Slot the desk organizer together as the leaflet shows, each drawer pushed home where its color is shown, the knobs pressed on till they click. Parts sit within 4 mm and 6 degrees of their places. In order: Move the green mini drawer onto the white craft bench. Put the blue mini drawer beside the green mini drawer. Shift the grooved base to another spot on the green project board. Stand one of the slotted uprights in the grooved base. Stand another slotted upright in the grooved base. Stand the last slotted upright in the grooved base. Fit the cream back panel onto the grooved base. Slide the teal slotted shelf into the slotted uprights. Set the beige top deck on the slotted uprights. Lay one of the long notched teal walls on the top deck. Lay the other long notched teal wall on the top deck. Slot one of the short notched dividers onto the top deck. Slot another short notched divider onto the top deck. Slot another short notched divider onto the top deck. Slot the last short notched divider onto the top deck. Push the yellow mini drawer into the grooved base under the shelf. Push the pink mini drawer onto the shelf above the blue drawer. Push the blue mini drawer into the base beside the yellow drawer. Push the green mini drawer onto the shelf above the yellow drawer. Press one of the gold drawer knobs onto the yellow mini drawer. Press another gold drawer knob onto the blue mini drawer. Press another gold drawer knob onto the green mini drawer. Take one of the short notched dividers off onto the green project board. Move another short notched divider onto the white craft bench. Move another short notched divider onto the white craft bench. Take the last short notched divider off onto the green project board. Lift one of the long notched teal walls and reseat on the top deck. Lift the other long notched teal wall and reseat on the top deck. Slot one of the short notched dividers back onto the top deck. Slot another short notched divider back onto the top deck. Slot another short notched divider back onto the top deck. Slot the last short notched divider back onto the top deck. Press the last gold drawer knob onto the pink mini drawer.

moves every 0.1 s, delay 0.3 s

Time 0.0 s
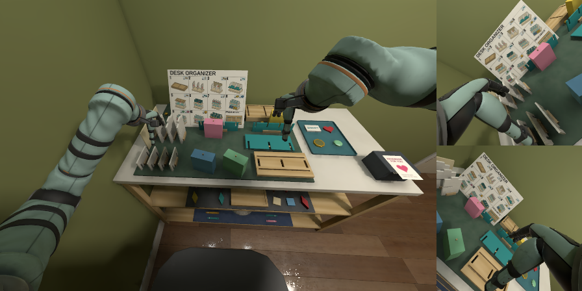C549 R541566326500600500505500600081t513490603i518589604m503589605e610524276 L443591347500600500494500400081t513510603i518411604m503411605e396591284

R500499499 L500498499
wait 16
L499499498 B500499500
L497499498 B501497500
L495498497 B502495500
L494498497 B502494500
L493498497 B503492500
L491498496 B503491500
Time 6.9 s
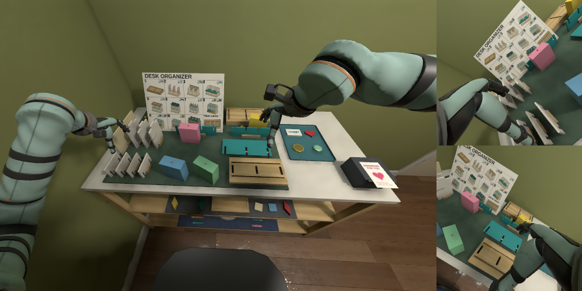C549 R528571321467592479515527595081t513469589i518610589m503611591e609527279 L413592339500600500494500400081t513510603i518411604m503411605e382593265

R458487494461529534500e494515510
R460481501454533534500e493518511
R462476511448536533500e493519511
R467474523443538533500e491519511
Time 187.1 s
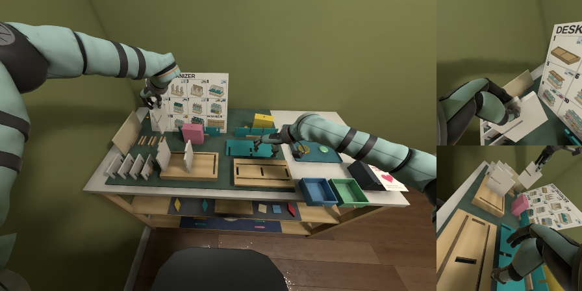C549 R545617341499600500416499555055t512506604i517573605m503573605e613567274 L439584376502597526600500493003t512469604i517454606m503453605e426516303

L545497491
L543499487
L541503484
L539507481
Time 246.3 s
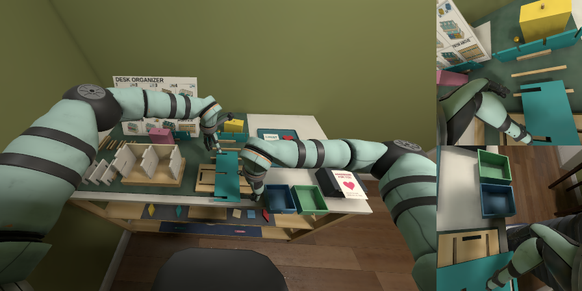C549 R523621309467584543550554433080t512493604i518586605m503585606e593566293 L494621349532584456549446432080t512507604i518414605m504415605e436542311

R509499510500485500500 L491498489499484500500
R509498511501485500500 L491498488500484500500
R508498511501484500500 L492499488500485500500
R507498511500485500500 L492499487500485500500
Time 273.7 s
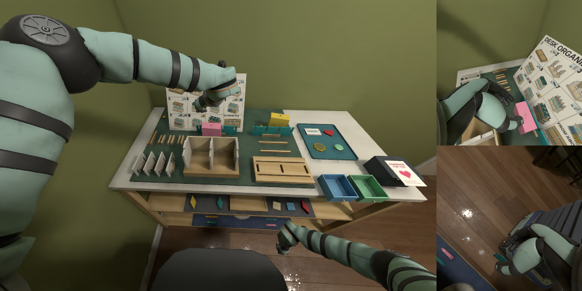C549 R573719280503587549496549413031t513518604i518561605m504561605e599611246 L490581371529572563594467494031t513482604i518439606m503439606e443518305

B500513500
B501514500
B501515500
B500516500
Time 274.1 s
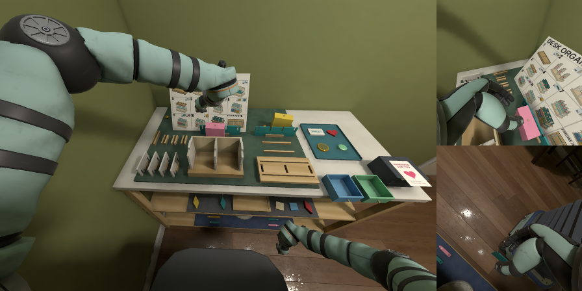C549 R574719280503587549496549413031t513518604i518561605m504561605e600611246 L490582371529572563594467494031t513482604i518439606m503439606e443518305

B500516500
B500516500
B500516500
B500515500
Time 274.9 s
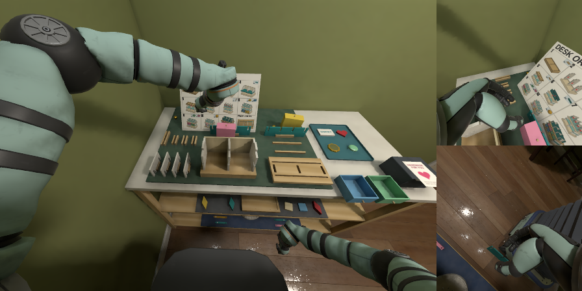C549 R574719280503587549496549413031t513518604i518561605m504561605e600611246 L491582371530572563594467494031t513482604i518439606m503439606e444518306

B500510500
B500509500
R500499499 B500507500
B500505500
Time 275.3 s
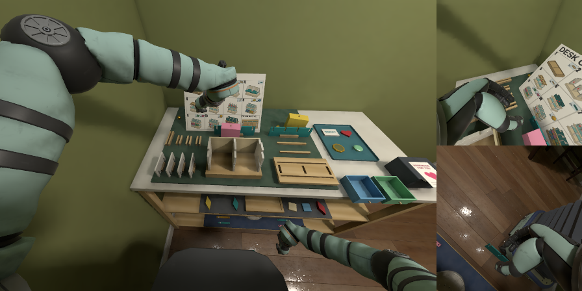C549 R574719280503587549496549413031t513518604i518561605m504561605e600611246 L490582371530572563594467494031t513482604i518439606m503439606e444518305

B500503500
hold
hold
hold
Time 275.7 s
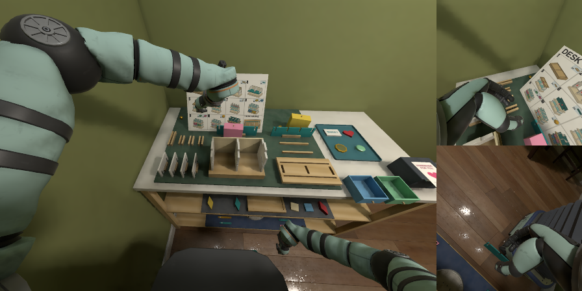C549 R574719280503587549496549413031t513518604i518561605m504561605e600611247 L491582371530572563594467494031t513482604i518439606m503439606e443518306

R500500499
R499502499e499504500 L498497499e500502500
R499505499e501508501 Le499503501
R499508499e502511501 Le499505501
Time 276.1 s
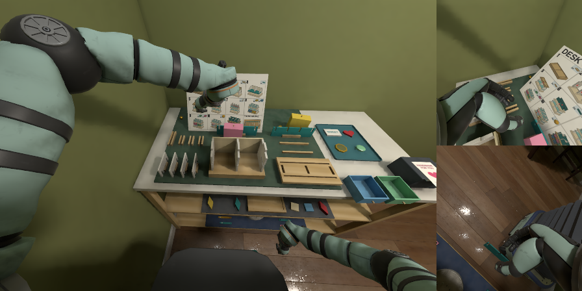C549 R574719280503587549496549413031t513518604i518561605m504561605e599611247 L490582371529572563594467494031t513482604i518439606m503439606e443518306

R500509499e502512501 Le499505501
R500511499e502514501 L500497499e498506501
R499514499500500500500e502517502 Le498507501
R499516499e503520502 Le497508501
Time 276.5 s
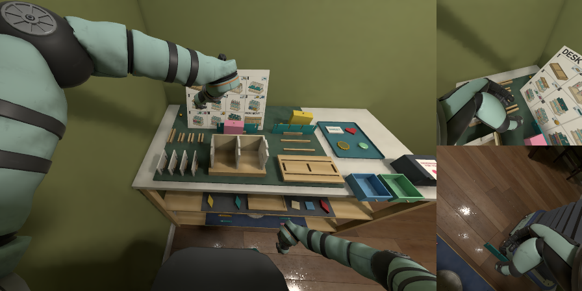C549 R573719278503587549496549413031t513518604i518561605m504561605e599610245 L490578370529572563594467494031t513482604i518439606m503439606e442515304

R499517500500500500500e503521502 L499497499e497509501
R500518499e503522502 Le497509501
R500519499e503522502 Le497510501
R500519499e503523502 L499497498e497510501
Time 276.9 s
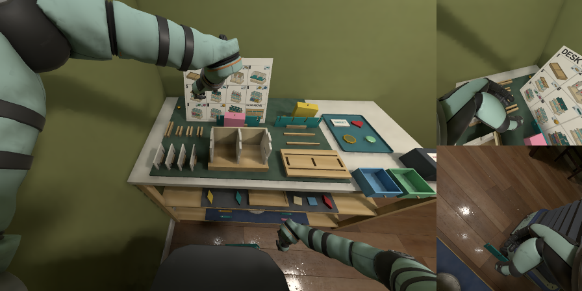C551 R573718273502587549496549413031t513518604i518561605m504561605e600609241 L490569365530572563594467494031t513482604i518439606m503439606e441509300

R500519500e503523502 Le498511501
R499519500e503523502 Le498512501
R499519500e503523502 Le498512501
R500518500e504522502 Le499513501
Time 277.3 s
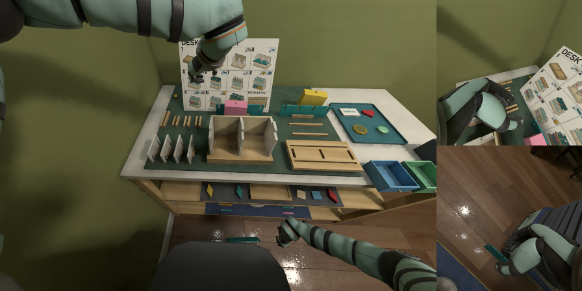C554 R573716267502587549496549413031t513518604i518561605m504561605e601608236 L490558359530572563594467494031t513482604i518439606m503439606e439502294

R500517500e505522502 Le499513501
R499515500e506521502 L499499499e499514501
R499513500e505519501 Le499513502
R500511500e503516500 Le500511502
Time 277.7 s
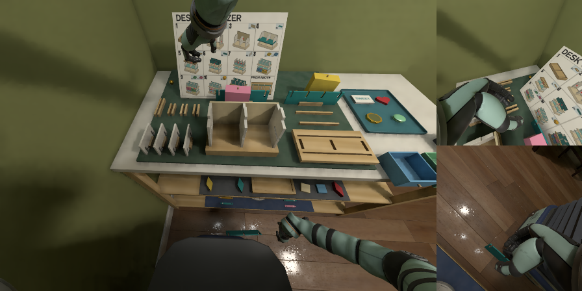C557 R573713262502587549496549413031t513518604i518561605m504561605e603607231 L489547354529572563594467494031t513482604i518439606m503439606e437496288

R500508500e502513500 L499499499e501509502
R499506500e501510500 Le501508502
R499504500e500508500 L499500499
R500501500e499505499
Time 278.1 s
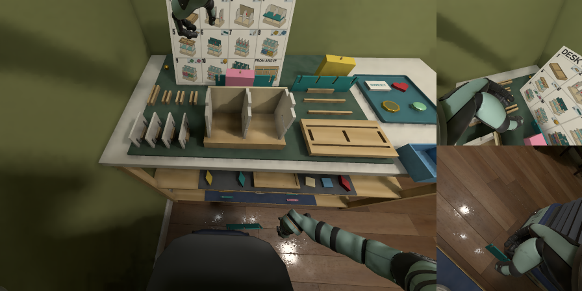C560 R572709255502587549496549413031t513518604i518561605m504561605e605603224 L489535347529572563594466495031t513482604i518439606m503439606e436489282

hold
hold
hold
hold
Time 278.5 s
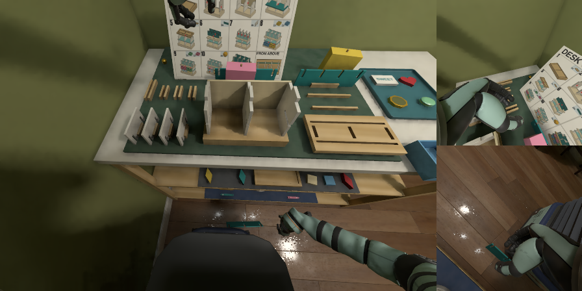C561 R572707254502587549496549413031t513518604i518561605m504561605e606603222 L489532345529572563594467495031t513482604i518439606m503439606e435488280

hold
R499501499 L499498499
R499505499e499508499 Le501504501
R500508498e501512498 Le500508501
R500511498e502515500 L498499499e500511501
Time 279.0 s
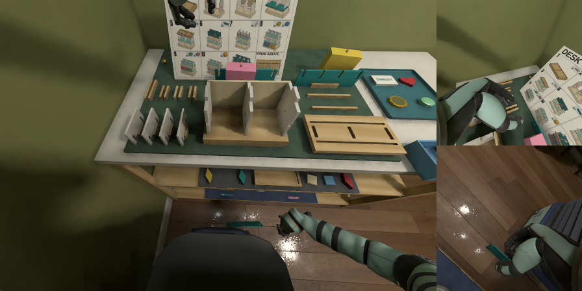C561 R572707254502587549496549413031t513518604i518561605m504561605e606604222 L489532345529572563594467495031t513482604i518439606m503439606e435488280

R500513500e502517501 L499497499e500511500
R500515499e503520502 L499497499e501513501
R500517499500500500500e505520507 Le501515501
R499518499e508519515 L499497498e501516501
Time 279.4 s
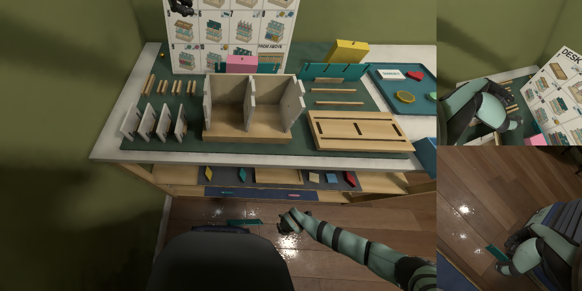C562 R572706251502587549496549413031t513518604i518561605m504561605e606603218 L488527342529572563594467495031t513482604i518439606m503439606e435485277

R499518500e509518522 Le502518501
R500518500e510516529 L499498499e503518501
R499518500e509514539 Le502521504
R500518498e507513546 Le500527512
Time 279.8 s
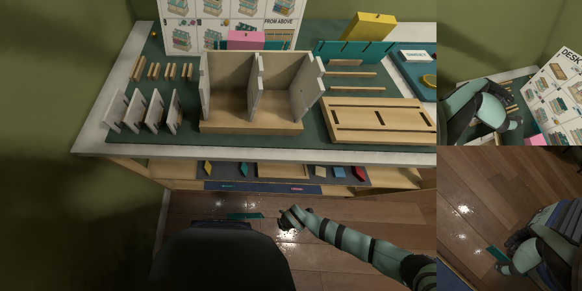C565 R572703245502587548496549413031t513518604i518561605m504561605e608601216 L488517337529572563594466495031t513482604i518439606m503439606e435481271

R501520494498500500500e503516533 L499499499e500530517
R500520490496500500500e500520514 Le501528517
R499518489496500500500e499520505 L499499499e502524515
R499514491497500500500e499516502 L499500499e502519513
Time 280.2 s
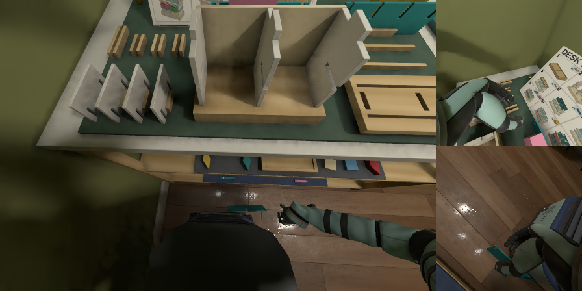C570 R571696236502587549497549413031t513518604i518561605m504561605e612590222 L487500327529572563594467495031t513482604i518439606m503439606e434473264

R500509494498500500500e499511501 Le502513510
R500504496e499506501
hold
hold
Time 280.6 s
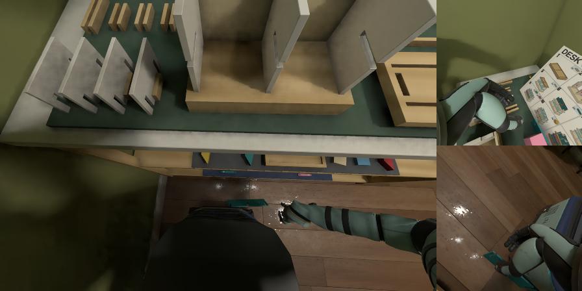C573 R571694226502590544497544410031t513518604i518561605m504561605e612588220 L487490322529572563594467495031t513482604i518439606m503439606e434473263

R499502499
R499505499499499500500
R499508499499499501500
R500512498498499502500
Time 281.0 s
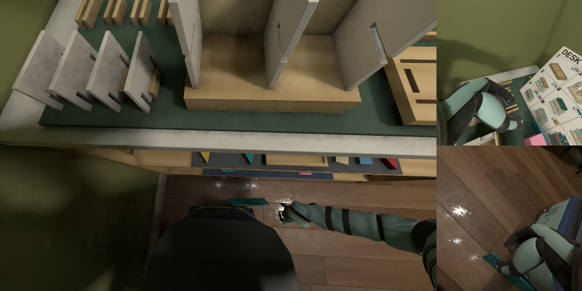C573 R571694225502590544497544410031t513518604i518561605m504561605e612588220 L487488321529572563594467495031t513482604i518439606m503439606e434473263

R500516498498498502500
R501519499498497502500
R501521500497497502500
R500522500497498502500
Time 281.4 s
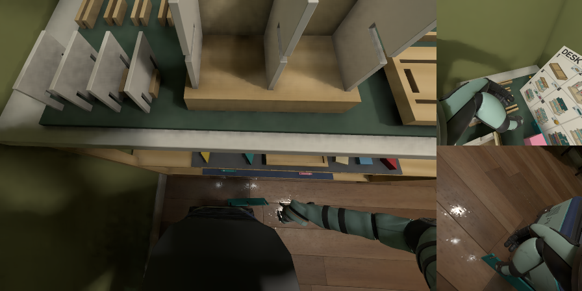C573 R571698224500591542497542409031t513518604i518561605m504561605e610590220 L487488321529572563594467495031t513482604i518439606m503439606e434473263

R499521499497498502500
R498520498498498502500
R497518499499498502500
R496515499499499501500
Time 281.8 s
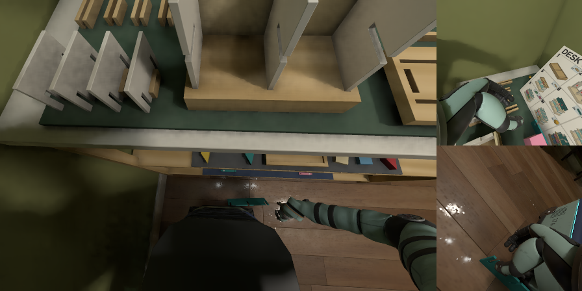C573 R571708224495592538499538408031t513518604i518561605m504561605e604595221 L487488321529572563594467495031t513482604i518439606m503439606e434473263

R495512499499499500500
R493510500
R492508500
R492507499
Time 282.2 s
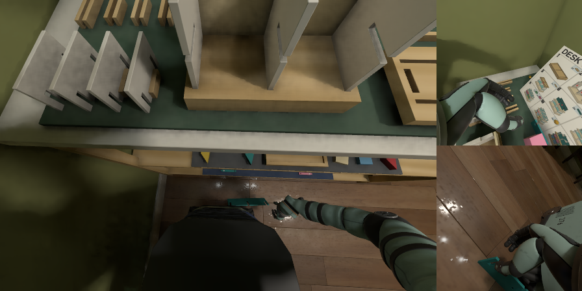C573 R570716224491593536501536407031t513518604i518561605m504561605e597601222 L487488321529572563594467495031t513482604i518439606m503439606e434473263

R493508500
R493508500
R494506499
R495504499
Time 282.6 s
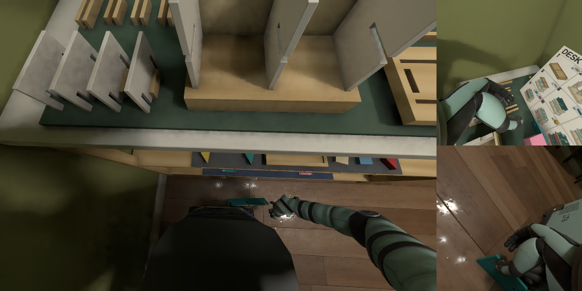C573 R567722224491593535501536407031t513518604i518561605m504561605e591604222 L487488321529572563594467495031t513482604i518439606m503439606e434473263

R497502500
R498501500
hold
hold
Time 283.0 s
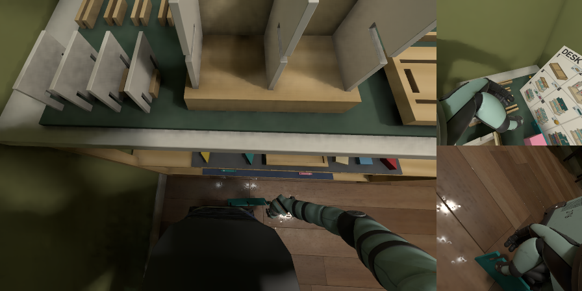C573 R564725224491593535501536407031t513518604i518561605m504561605e585607221 L487488321529572563594467495031t513482604i518439606m503439606e435473263

hold
R499498500
R499499500
R498501500
R496502500
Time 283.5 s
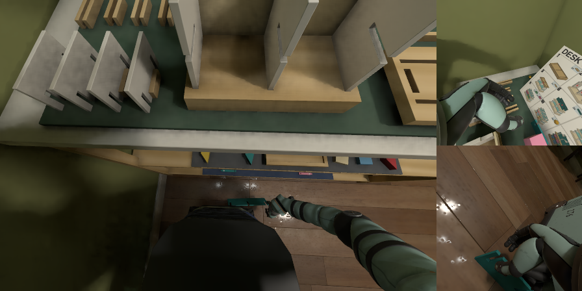C573 R564726224491593535501536407031t513518604i518561605m504561605e584608221 L487488321529572563594467495031t513482604i518439606m503439606e435473263

R496503501
R496503502500501500500
R494504502
R495504501
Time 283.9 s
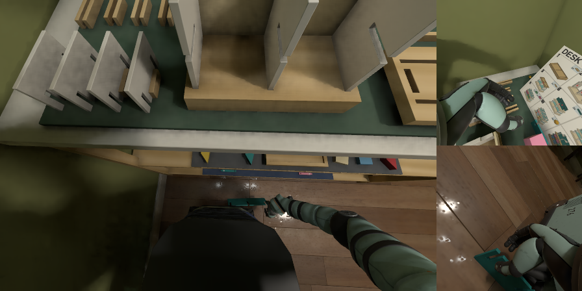C573 R563728224491593535501536407031t513518604i518561605m504561605e582608221 L487489321529572563594467495031t513482604i518439606m503439606e435473263

R495504501
R494504501
R495503501
R497501501
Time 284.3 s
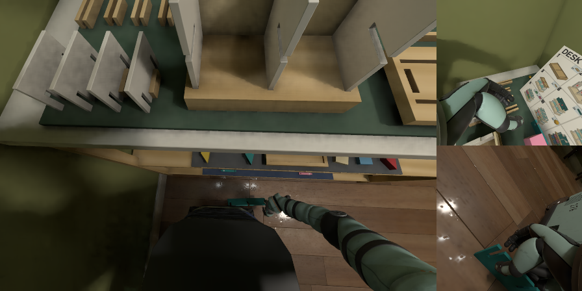C573 R561730225491593535500535406031t513518604i518561605m504561605e576610221 L487489321529572563594467495031t513482604i518439606m503439606e435473263

R498500500
R498499500
hold
hold
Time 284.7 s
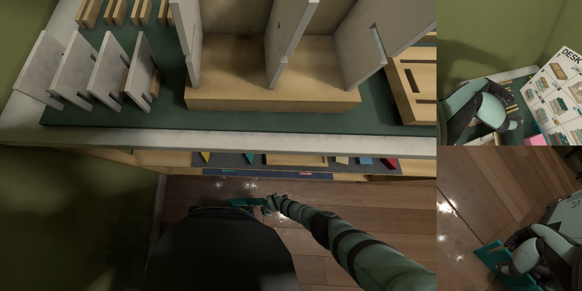C573 R559732226491593535500535406031t513518604i518561605m504561605e570612221 L487489321529572563594467495031t513482604i518439606m503439606e435473263

hold
hold
hold
R500497499
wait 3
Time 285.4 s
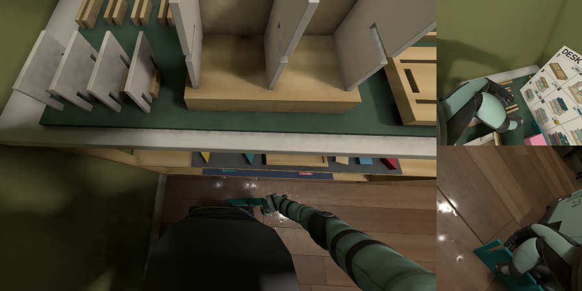C573 R559733226491593535500536407031t513518604i518561605m504561605e568612221 L487489321529572563594467495031t513482604i518439606m503439606e435473263

Rt500505500i500495500m500495500
hold
Rt500505500i500495500m500495500
Rt500504500i500495500m500495500
Rt500504500i500495500m500495500
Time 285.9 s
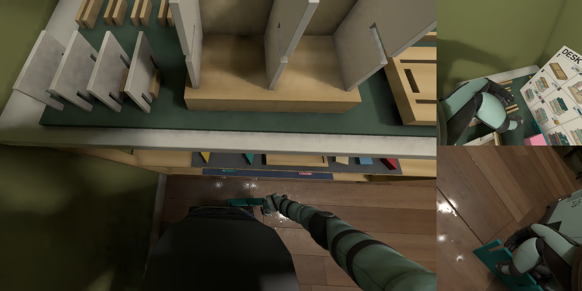C573 R559733226491593535500535407026t513520604i518559605m504559605e569612221 L487489321529572563594467495031t513482604i518439606m503439606e435473263

Rt500504500i500495500m500495500
Rt500504500i500495500m500495500
Rt500504500i500495500m500495500
Rt500504500i500494500m500495500
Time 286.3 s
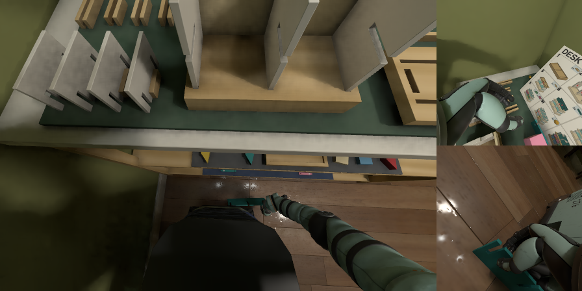C573 R559733226491593535500535407015t513525604i518553605m504552605e569612221 L487489321529572563594467495031t513482604i518439606m503439606e435473263

Rt500504500i500494500m500495500
Rt500505500i500494500m500495500
Rt500504498i500497498m500499499
Rt501512496i499493497m500498498
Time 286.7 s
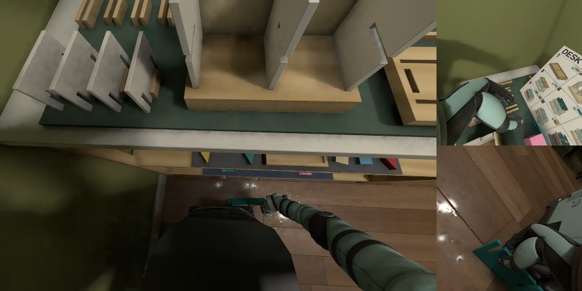C573 R559733226491593535500535407005t513529605i518547606m504547606e569612221 L487489321529572563594467495031t513482604i518439606m503439606e435473263

Rt502519492i499490495m500496497
Rt502519492i499489495m500494497
Ri499487495m500493497
hold
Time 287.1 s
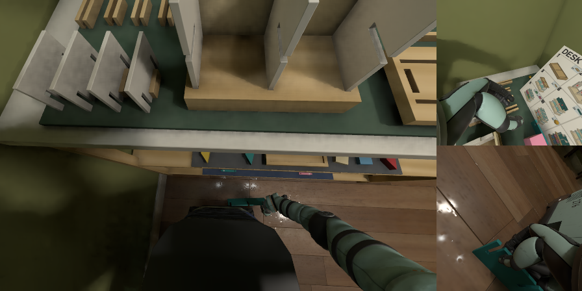C573 R559733226491593535500535407002t513531604i518545605m504546605e569612221 L487489321529572563594467495031t513482604i518439606m503439606e435473263

Ri498487494
hold
R500497500
R501496500
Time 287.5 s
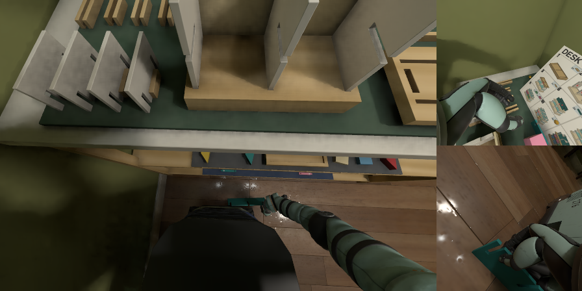C573 R559733226491593535500535406001t513531604i519544606m503545605e569612221 L487489321529572563594467495031t513482604i518439606m503439606e435473263

R501495499
R501494499
R502493499
R502491499
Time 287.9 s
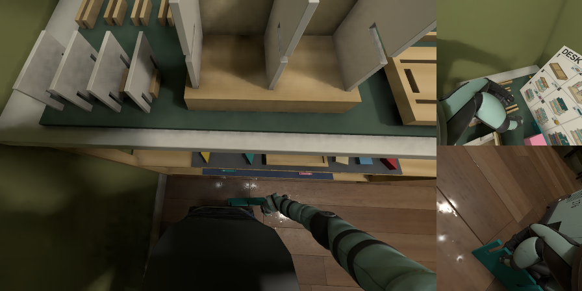C573 R559732226491593535501535407001t513531604i518544605m503545605e570612221 L487489321529572563594467495031t513482604i518439606m503439606e435473263

R503491499
R504490499
R504490499
R504491498e510494506
